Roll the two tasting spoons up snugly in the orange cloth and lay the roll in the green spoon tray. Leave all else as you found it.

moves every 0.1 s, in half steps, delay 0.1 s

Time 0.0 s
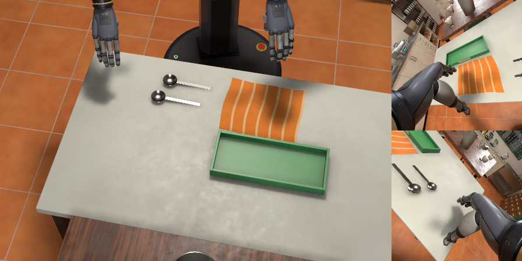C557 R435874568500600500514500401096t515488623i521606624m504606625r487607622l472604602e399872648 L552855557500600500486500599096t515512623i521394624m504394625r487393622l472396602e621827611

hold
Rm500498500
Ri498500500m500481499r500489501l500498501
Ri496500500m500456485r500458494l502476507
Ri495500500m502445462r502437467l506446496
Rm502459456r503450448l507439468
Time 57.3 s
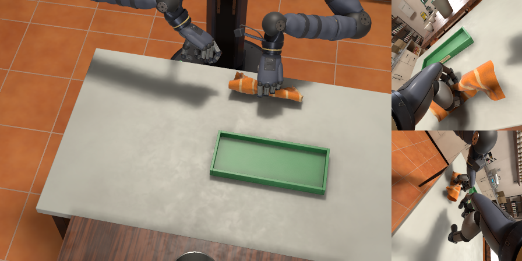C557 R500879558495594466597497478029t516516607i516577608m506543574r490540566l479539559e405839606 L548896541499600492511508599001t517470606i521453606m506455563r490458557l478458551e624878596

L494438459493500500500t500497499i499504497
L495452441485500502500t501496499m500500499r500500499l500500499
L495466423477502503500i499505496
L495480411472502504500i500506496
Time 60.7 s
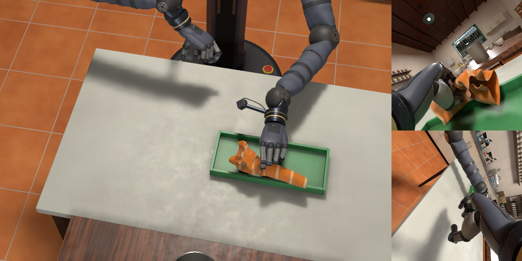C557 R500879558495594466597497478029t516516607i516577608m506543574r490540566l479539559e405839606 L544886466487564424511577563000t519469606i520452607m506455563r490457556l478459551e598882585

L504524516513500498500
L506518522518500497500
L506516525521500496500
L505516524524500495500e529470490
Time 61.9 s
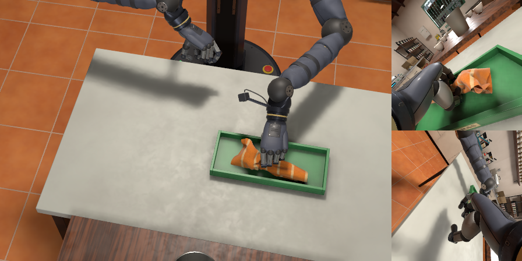C557 R500879558495594466597497478029t516516607i516577608m506543574r490540566l479539559e405839606 L547899479495595469515531594000t518468606i520452607m506455563r490457556l478459551e605869579

L502502508531502495500
L500500507524500495500
L500500504515500498500
L501500503508500498500t499499499i500501498m500500502r500500502l501500501
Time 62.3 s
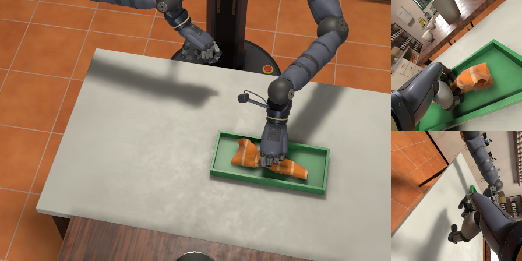C557 R500879558495594466597497478029t516516607i516577608m506543574r490540566l479539559e405839606 L547900482498600491516509598000t518468606i520452607m506455563r490457556l478459551e600863575

Lt499502500i499490500m500500504r500501504l501501503
L500500500500500500500t499504501i498483501m500502508r500501506l501502507
Lt500504501i498483502m500501509r500501504l500501504
Li499490501
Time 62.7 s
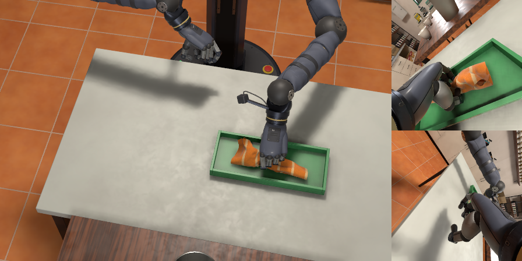C557 R500879558495594466597497478029t516516607i516577608m506543574r490540566l479539559e405839606 L547900482499600495516506599006t517470606i519443607m506456567r490458560l479460554e599862574

Li499497500r500500502l500500502
hold
Lm500500501r500500502
Lr500500502l501500501
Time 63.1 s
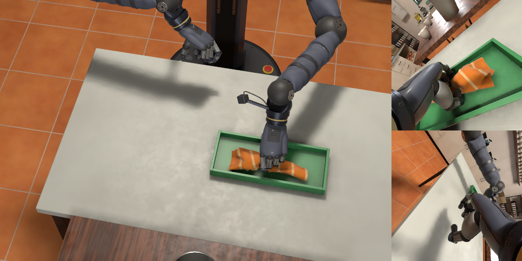C557 R500879558495594466597497478029t516516607i516577608m506543574r490540566l479539559e405839606 L547900482499600495516506599013t518473607i517433608m506457574r490459564l478460558e599862574

Ll501500501
Lr500501501
Lr500501501
hold
L500490500
L500478500t499501500
L500468500t499509501i499491500
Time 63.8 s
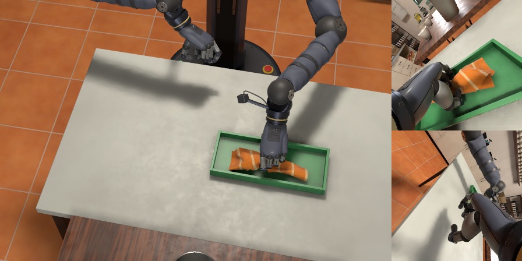C557 R500879558495594466597497478029t516516607i516577608m506543574r490540566l479539559e405839606 L547898482499600494516506599013t518473607i517433608m506457574r490460566l479461559e599862574

L499464502t498510500i499490499
L499450502
L502434501i500497500
L512428512t500501500
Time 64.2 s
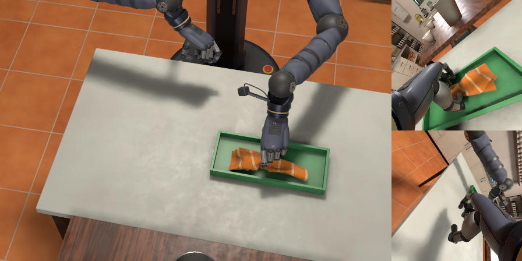C557 R500879558495594466597497478029t516516607i516577608m506543574r490540566l479539559e405839606 L547889482499600494516506599027t516482607i516423607m506457574r490460566l479461559e599859573

L527430530497502501500
L547448551
L562470567495502501500
L572486575495504501500
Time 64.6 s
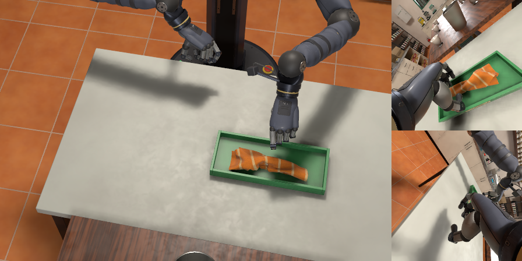C557 R500879558495594466597497478029t516516607i516577608m506543574r490540566l479539559e405839606 L556876492498600491517509598028t516483607i516423608m506457574r490460566l479461559e612856577

L574492579495504501500
L573492581495504501500
L573492581496504502500
L571492580497504501500
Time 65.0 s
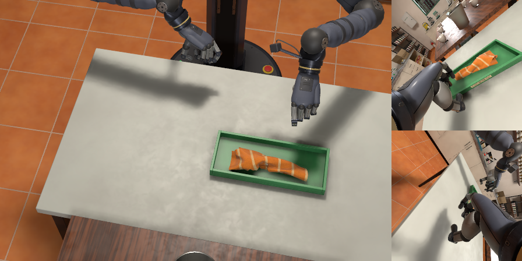C557 R500879558495594466597497478029t516516607i516577608m506543574r490540566l479539559e405839606 L570874507497599486520514597028t516483607i516423608m506457574r490460566l479461559e628858588

L569492576497504501500
L556494563497504501500
L541496545497502501500
L524498526
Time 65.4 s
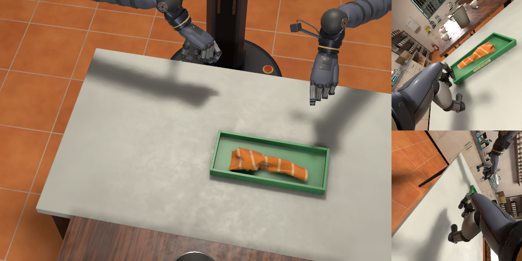C557 R501879558495594466597497478029t516516607i516577608m506543574r490540566l479539559e405839606 L583872522497599483522517596028t516483607i516423608m506457574r490460566l479461559e644856604

L510500511
hold
hold
hold
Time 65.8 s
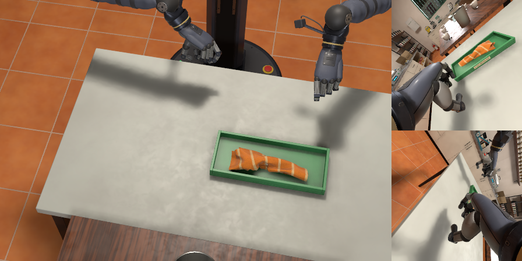C557 R500879558495594466597497478029t516516607i516577608m506543574r490540566l479539559e405839606 L585872524496599483522517596028t516483607i516423608m506457574r490460566l479461559e648854609

hold
hold
hold
hold
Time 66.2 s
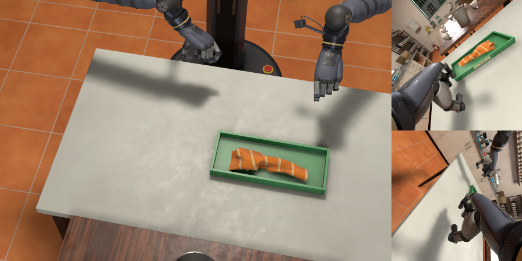C557 R500879558495594466597497478029t516516607i516577608m506543574r490540566l479539559e405839606 L585872524496599483522517596028t516483607i516423608m506457574r490460566l479461559e648854609

hold
hold
hold
hold
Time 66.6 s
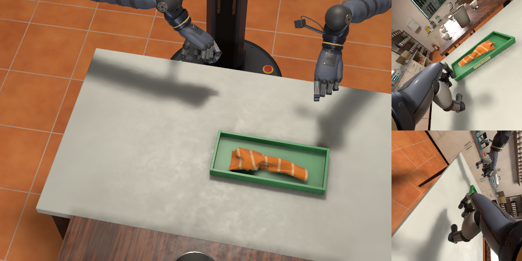C557 R500879558495594466597497478029t516516607i516577608m506543574r490540566l479539559e405839606 L585872524496599483522517596028t516483607i516423608m506457574r490460566l479461559e648854609

done
